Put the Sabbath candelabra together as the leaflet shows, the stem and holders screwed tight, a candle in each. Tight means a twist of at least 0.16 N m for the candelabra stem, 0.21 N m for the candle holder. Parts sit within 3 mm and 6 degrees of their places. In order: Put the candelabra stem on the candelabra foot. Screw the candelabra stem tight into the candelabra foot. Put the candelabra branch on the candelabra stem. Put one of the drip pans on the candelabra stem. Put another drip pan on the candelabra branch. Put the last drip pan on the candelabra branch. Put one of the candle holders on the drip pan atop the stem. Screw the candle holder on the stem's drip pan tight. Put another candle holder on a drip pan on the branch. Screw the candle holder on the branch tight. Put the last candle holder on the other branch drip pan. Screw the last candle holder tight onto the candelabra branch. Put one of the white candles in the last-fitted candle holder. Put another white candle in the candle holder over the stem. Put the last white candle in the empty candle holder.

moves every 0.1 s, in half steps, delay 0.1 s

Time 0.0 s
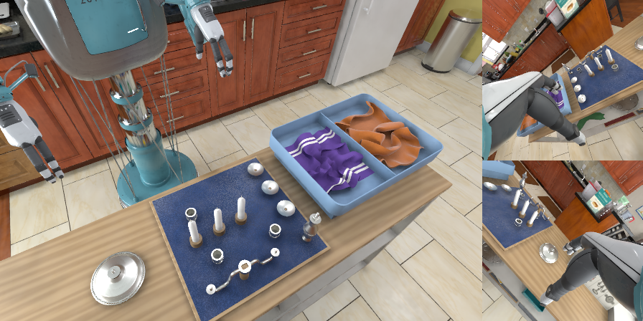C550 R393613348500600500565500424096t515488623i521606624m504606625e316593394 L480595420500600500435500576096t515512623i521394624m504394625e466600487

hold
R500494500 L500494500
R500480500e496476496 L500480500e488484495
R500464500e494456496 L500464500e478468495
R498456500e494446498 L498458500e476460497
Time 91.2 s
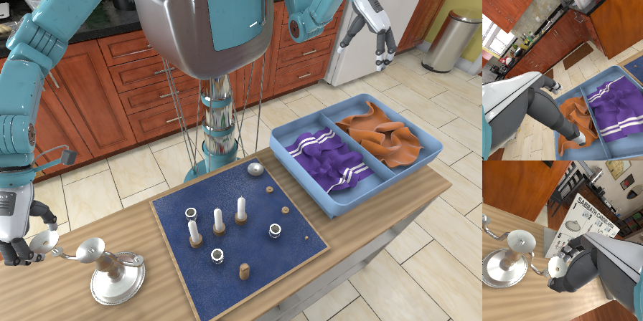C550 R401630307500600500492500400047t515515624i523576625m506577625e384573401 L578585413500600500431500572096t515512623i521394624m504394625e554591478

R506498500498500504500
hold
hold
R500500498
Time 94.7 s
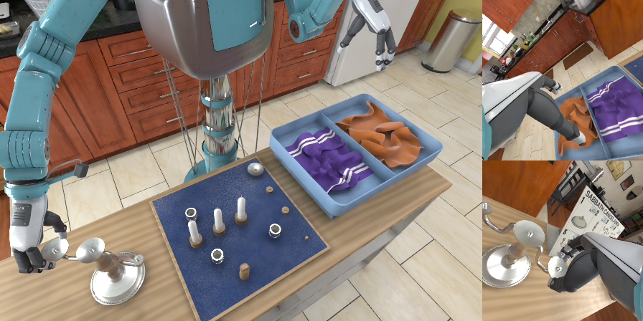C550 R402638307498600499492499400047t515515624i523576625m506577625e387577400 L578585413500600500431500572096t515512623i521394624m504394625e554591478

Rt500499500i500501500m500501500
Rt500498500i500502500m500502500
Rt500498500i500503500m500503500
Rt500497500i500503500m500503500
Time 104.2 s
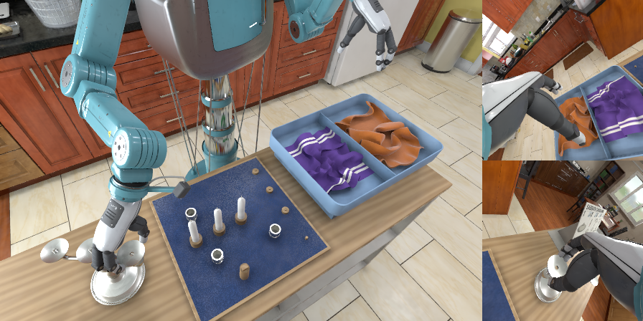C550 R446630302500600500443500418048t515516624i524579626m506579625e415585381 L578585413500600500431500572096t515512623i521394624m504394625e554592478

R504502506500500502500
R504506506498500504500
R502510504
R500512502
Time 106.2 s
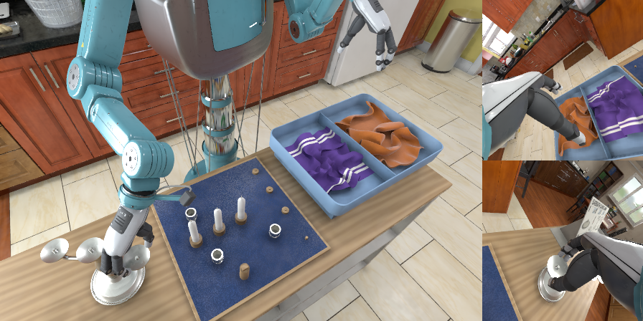C550 R446638303498600499443498418048t515516625i524579626m506579625e417587383 L578585413500600500431500572096t515512623i521394624m504394625e554592478

R500506500
hold
hold
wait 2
Rt501503500i499498500m500499500
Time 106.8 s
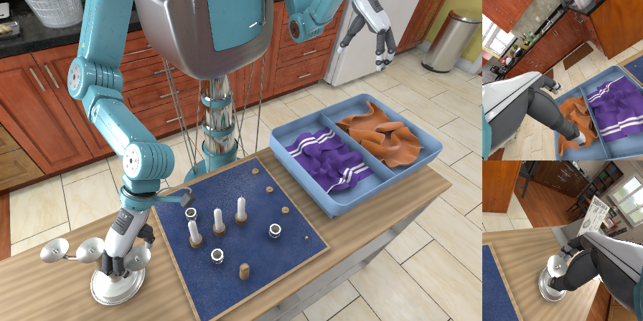C550 R446639303498600499443498418048t515516625i524579626m506579625e417587383 L578585413500600500431500572096t515512623i521394624m504394625e554592478

Rt500501500i500499500
Rt500499500i500501500m500501500
Rt500499500i500502500m500502500
Rt500498500i500503500m500503500
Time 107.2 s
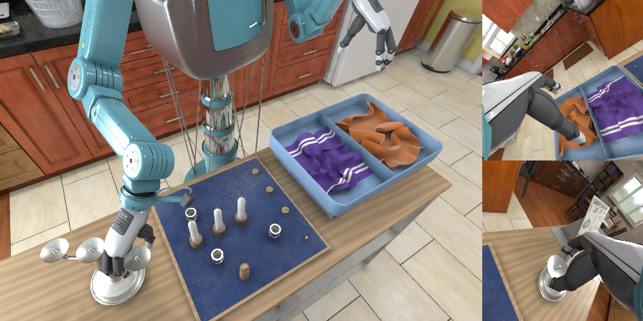C550 R446639303498600499443498418050t515515625i524580626m506579625e417587383 L578585413500600500431500572096t515512623i521394624m504394625e554592478

Rt500497500i500503500m500503500
Rt500492500i500506500m500506500
Rt500492500i500506500m500506500
hold
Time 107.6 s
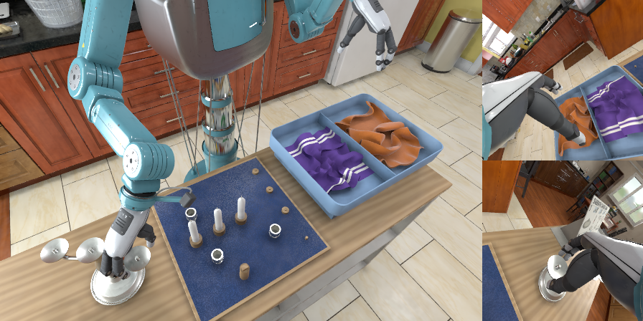C550 R446639303498600499443498418060t515510625i524585626m507584625e417587383 L578585413500600500431500572096t515512623i521394624m504394625e554592478

hold
hold
hold
R502476500502500498500
R506454508i500499499m500497500
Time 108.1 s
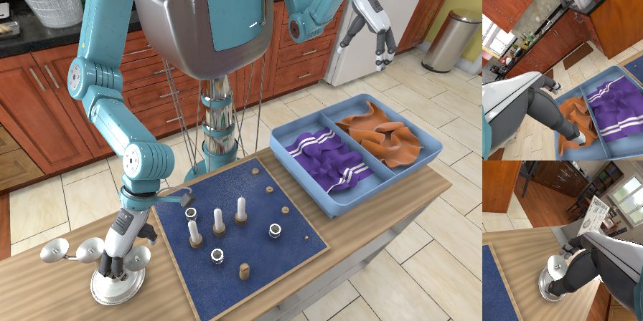C550 R446638303498600500443499418067t515506625i524588626m507587625e417587383 L578585413500600500431500572096t515512623i521394624m504394625e554592478

R523458545500500498500t500506499i500493499m500492500
R539480586500500498500t500509500i500489500m500489501e482516535
R549502609t500510499i500494500m500495500e489524547
R549522613t500504500i500495500m500496500e499530552
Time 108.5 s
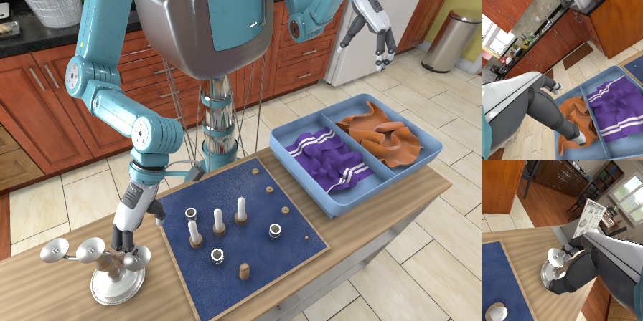C550 R452631315500600499444499417053t515512625i524580625m507579626e414588386 L578585413500600500431500572096t515512623i521394624m504394625e554592478

R549544609t500503500e510534558
R546560601t500502500m500497500e514532557
R543572587t501516498i499492499m500491498e519528553
R536578570t500502500i500499500m500499500e523524545
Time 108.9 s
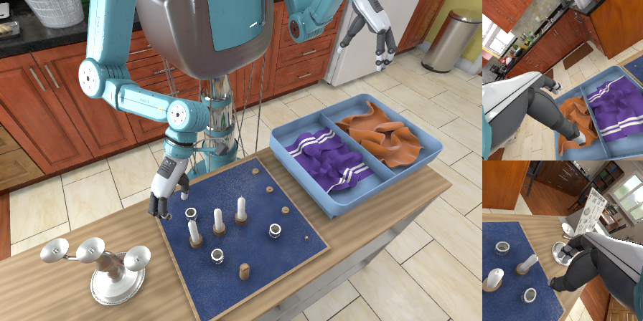C550 R462641337500600499443499418045t515516624i524577625m506576625e415594398 L578585413500600500431500572096t515512623i521394624m504394625e554592478

R523568541m500502500e518516529
R509552517e511508515
R502528504
R500510500
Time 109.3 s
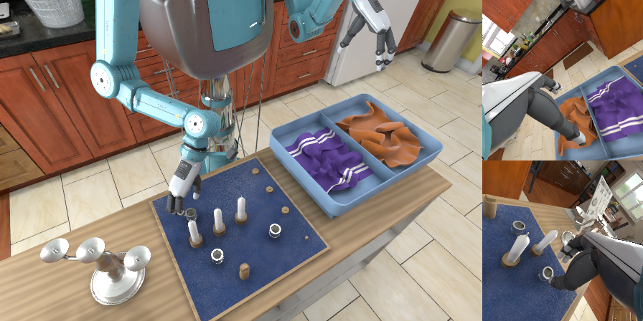C550 R466654345500600500443500418043t515518624i524576625m507576625e419598405 L578585413500600500431500572096t515512623i521394624m504394625e554592478

hold
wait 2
R498516500
R500534498t500502500i500498500m500498500
R500544500t500505499
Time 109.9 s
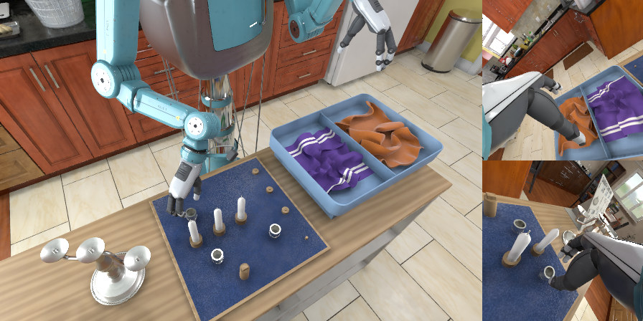C550 R466656345500600500443500418043t515518624i524576625m507576625e419598405 L578585413500600500431500572096t515512623i521394624m504394625e554592478

R500544500t501518497i499492499m500492498
R500538500t500502500i500499500m500499500
R500528500t501512498i499494499m500494499
R500516500t499492501i500503501m500502501
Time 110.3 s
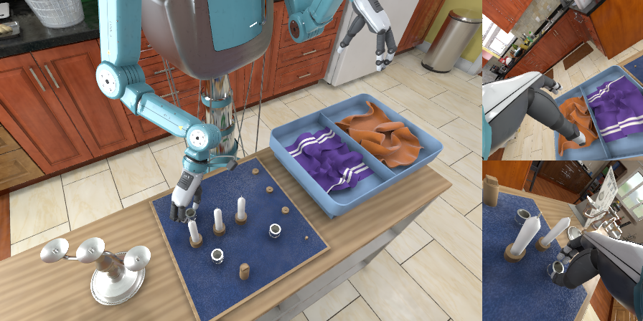C550 R466665344500600500443500418027t516529623i523571625m507571624e421599406 L578585413500600500431500572096t515512623i521394624m504394625e554592478

Rm500502501
Rt499490502
Rt500501501i501498500m500498501
Rt500505500i500495500m500495500
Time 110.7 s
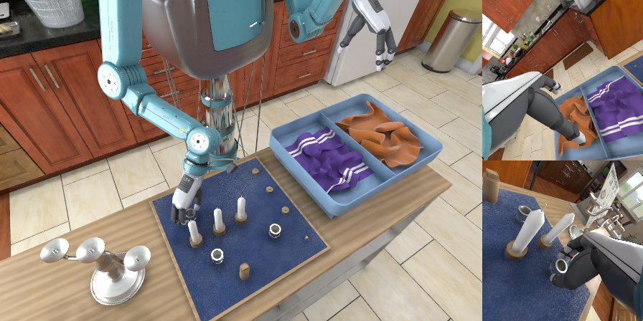C550 R466667344500600500443500418036t515522624i523573625m507573625e422599406 L578585413500600500431500572096t515512623i521394624m504394625e554592478

Rt501507500i500495500m500495500
Rt500506500i500495500m500494500
Ri500495500m500495500
Rt500503499i500498499m500498499
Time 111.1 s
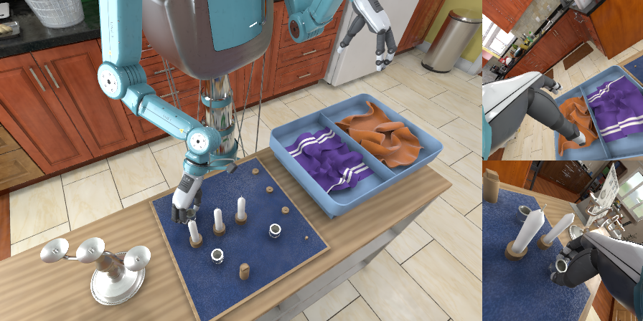C550 R466667344500600500443500418026t515527625i524568625m507568626e422599406 L578585413500600500431500572096t515512623i521394624m504394625e554592478

Rt502519494i499491497m499492496
Rt504532486i498485495m499486493
Rt504536483i497482494m499483492
Rt504533485i497483494m500484493
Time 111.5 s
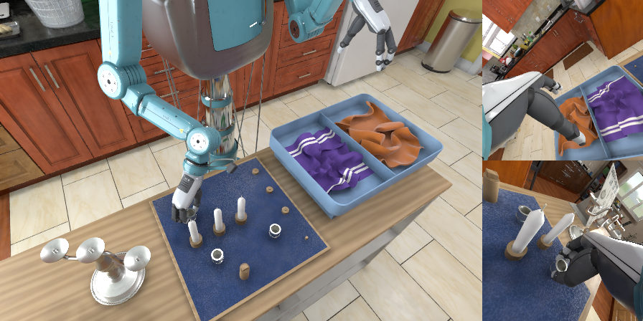C550 R466667344500600500443500418020t516531624i524566625m506565625e422599406 L578585413500600500431500572096t515512623i521394624m504394625e554592478

Rt502524491i498486496m500487495
Rt502523491m500488495
Rt502521492i498488496
Rt501519493i498489497m500490496
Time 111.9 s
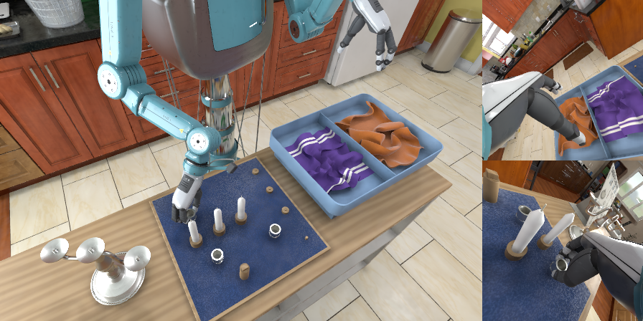C550 R466667344500600500443500418020t516531624i524566625m506566625e422599406 L578585413500600500431500572096t515512623i521394624m504394625e554592478

Rt501517494i498490497m500491496
Rt501516495m500491497
hold
R500496500t501518494
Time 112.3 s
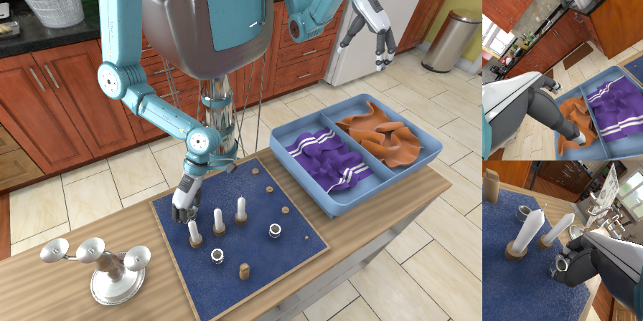C550 R466667344500600500443500418020t515531624i524566625m506566625e422599406 L578585413500600500431500572096t515512623i521394624m504394625e554592478

R500476498
R496454492500498500500
R483430481500484500500t502520493i498490497m499490496e453480479
R468414468500470500500e426464467
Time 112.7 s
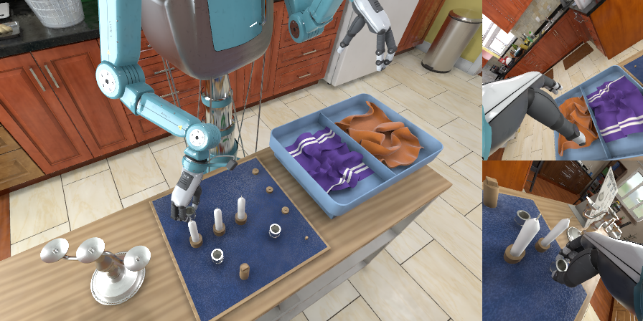C550 R466663344500600500444500417020t515530624i524566625m507566625e420599406 L578585413500600500431500572096t515512623i521394624m504394625e554592478

R455404457502458500500t502522492i498488496m500489495
R449402451502454500500t503526490i498486496m500487495
R445404449500452500500t504530488i498484495m500486494
R441410450500450500500t504532486i497484494m499485493
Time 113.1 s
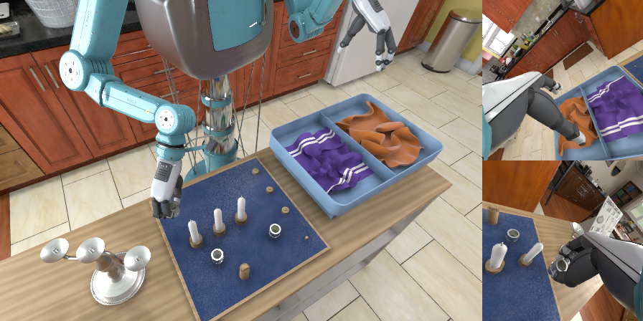C550 R457642336500600500468500405020t515531624i524565625m506565625e403589398 L578585413500600500431500572096t515512623i521394624m504394625e554592478

R435418446500448500500t504530487
R432424438500448500500t503528488i497485495m500486494
R428436432500452500500
R423448427502456500500t503527489i498486495m500487495
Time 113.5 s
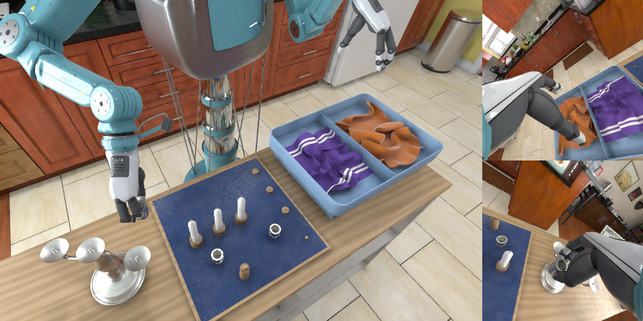C550 R444625324500600500506500400019t515531624i524565625m506565624e384567392 L578585413500600500431500572096t515512623i521394624m504394625e554592478

R419466425500458500500t503526490
R423480429500460500500t503524490i498487496m499488495
R445498449498470500500t502523491m500488495
R470510470498482500500i498488496
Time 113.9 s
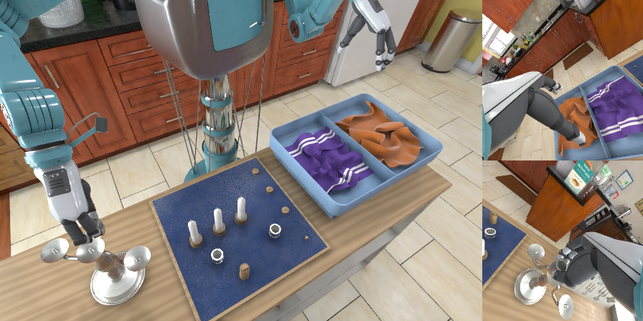C550 R427617309500600501536501407019t515531624i524565625m506565625e378551388 L578585413500600500431500572096t515512623i521394624m504394625e554592478

R487512489
R496506498500498500500
hold
hold
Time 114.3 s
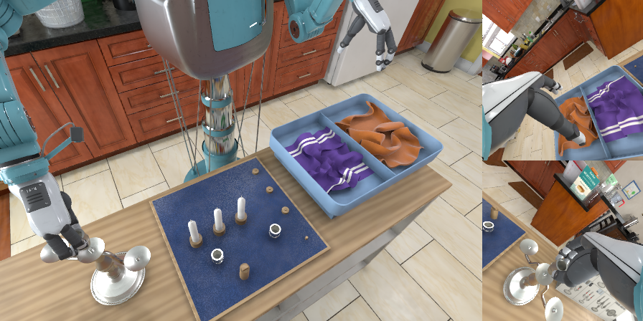C550 R423619305500600500544500410019t515531624i524565625m506566625e378549386 L578585413500600500431500572096t515512623i521394624m504394625e554592478

R500500500
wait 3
R500504502498500498500
R500506504e498500502
R500510502e498496502
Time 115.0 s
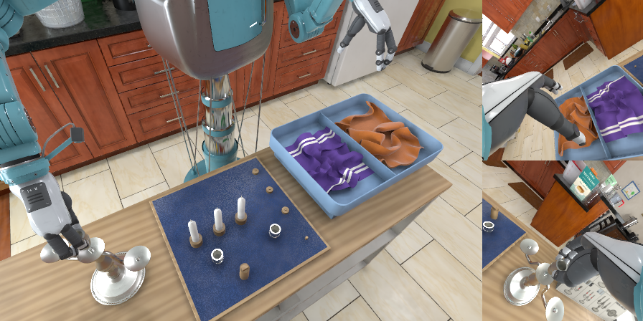C550 R423619305501600499544499410019t515531624i524565625m506566625e378549386 L578585413500600500431500572096t515512623i521394624m504394625e554592478

R500510500
R500510500
R500510500
R500510500
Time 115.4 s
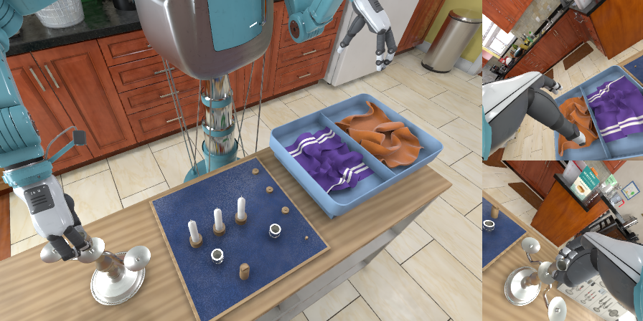C550 R423621305501600499544499410019t515531624i524565625m506566625e378549386 L578585413500600500431500572096t515512623i521394624m504394625e554592478

R500510500
R502508500
R502508500
R500508500
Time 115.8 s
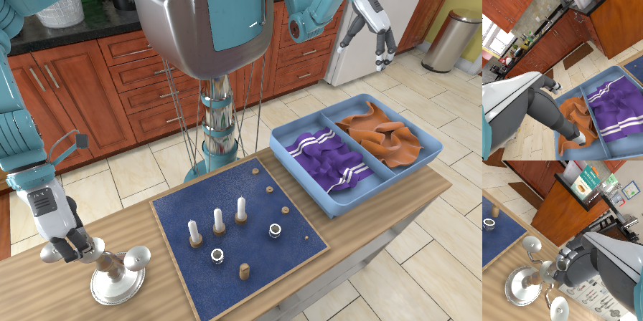C550 R424623305501600499544499410019t515531624i524565625m506566625e379549385 L578585413500600500431500572096t515512623i521394624m504394625e554592478

R498506500i497487496
R498506500
R500506500
R500506500
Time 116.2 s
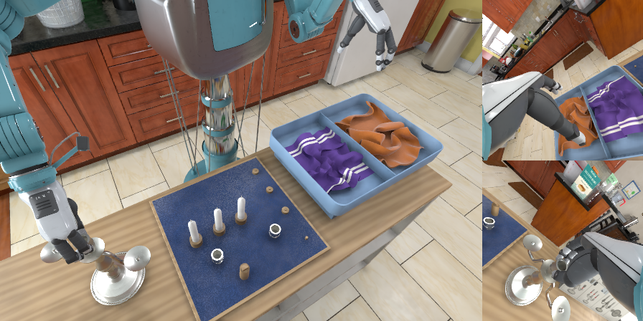C550 R423625305501600499544499410020t515531624i524566625m506566625e379549385 L578585413500600500431500572096t515512623i521394624m504394625e554592478

R500506500
R500506500
R500500500
Rt503524490i498486495
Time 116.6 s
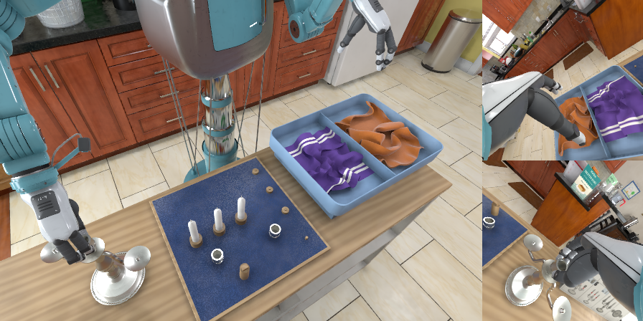C550 R423626305501600499544499410020t515531624i524565625m506565625e379550385 L578585414500600500431500572096t515512623i521394624m504394625e554592478

hold
hold
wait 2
R500500500500504500500t502524491i497487496
R500502502500528500500t502523492m500489496
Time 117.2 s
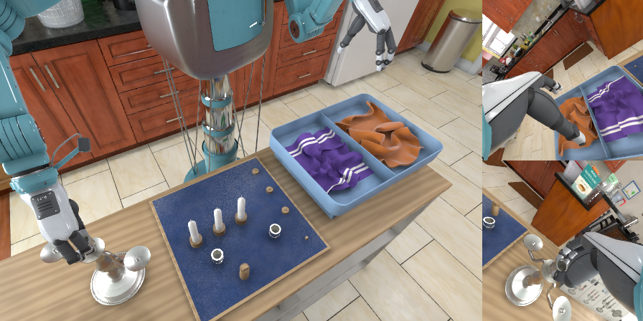C550 R423626305501600499544499410020t515531623i524565625m506565625e379550385 L578585413500600500431500572096t515512623i521394624m504394625e554592478

R502502502500554500500t502524491m500488495
R500502500500568500500t503529488i498484494m500486494
R500502500500584500500t504532486i498482494m500484493
R502502500500600502500t505536483i497480493m500482492
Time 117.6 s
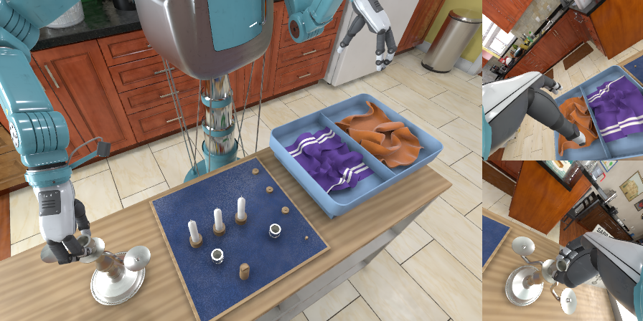C550 R424626305501600499513499401020t514531623i524565625m506565625e381558388 L578585413500600500431500572096t515512623i521394624m504394625e554592478

R502502498500610502500
R502502498500612500500
R500502498500612500500i497482493m498483492
R500502500500612502500t506535484m498484493e607540449
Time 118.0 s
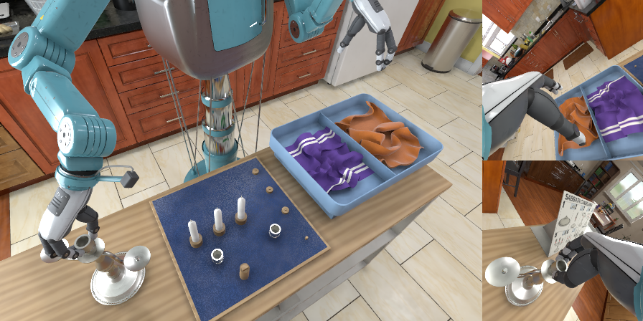C550 R424626305500600499441499419019t514530623i524564625m508565625e394573384 L578585413500600500431500572096t515512623i521394624m504394625e554592478

R500502500500612502500t506533485i497484494
R500502498500610500500t505528489i497486495m500487495
R500500498500608500500t502512496i499494498m500494498
R500500498500604502500t500499500i501500500m500501500
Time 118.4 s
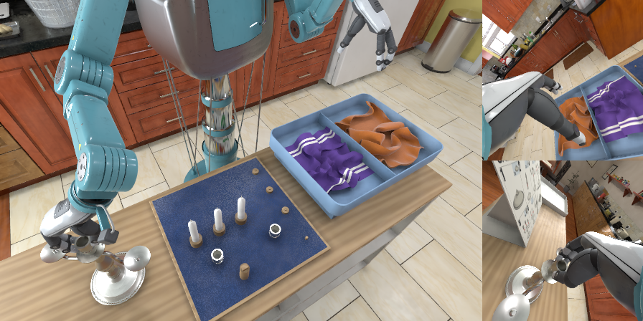C550 R424626304499600499400499498019t514530623i524564625m506565625e418579374 L578585413500600500431500572096t515512623i521394624m504394625e554592478

R500500500502544500500t500499500i500501500m500501500
R500500502502462498500t500499500i500502500m500502500
R496500504500410496500t501498500i499502500m500501500e403530552
R496500504500390498500t500495500i500504500m500504500
